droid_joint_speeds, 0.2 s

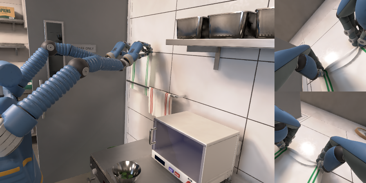R joints 130 -15 29 46 15 38 -31, 1025 139 809, 96 21 -17, 17 4 98, 0, tips 25 65 197, 37 80 200, 7 81 198, -22 80 194. L joints 144 7 6 72 9 48 -20, 1025 359 809, 96 20 -17, -17 -4 -99, 0, tips 26 -62 199, 35 -84 201, 7 -80 200, -22 -81 194. Torso joints 209. Camera 90 -1157 859, 54 81 -23, 84 -54 4

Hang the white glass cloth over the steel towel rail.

[0.01, -0.01, -0.01, 0.00, 0.01, -0.01, 0.01, 1.00, 0.000, 0.000, 0.000, 0.000, 0.000, 0.000, 0.000, 0.000, 0.000, 0.000, 0.000, 0.000, 0.00, 0.00, -0.01, -0.01, 0.00, -0.01, 0.01, 1.00, 0.000, 0.000, 0.000, 0.000, 0.000, 0.000, 0.000, 0.000, 0.000, 0.000, 0.000, 0.000, -0.096]
